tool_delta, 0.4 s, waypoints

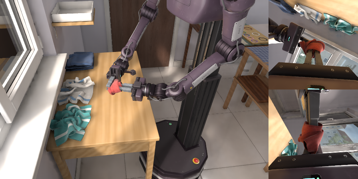R -124 628 785, -27 0 -96, 0 -100 1, 10. L -66 625 780, -96 8 27, -23 34 -91, 8. Base. Camera 1577, 0 64 77, 100 0 0

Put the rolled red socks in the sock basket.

R500500500500500500495 L500499470500502508501 B500500500
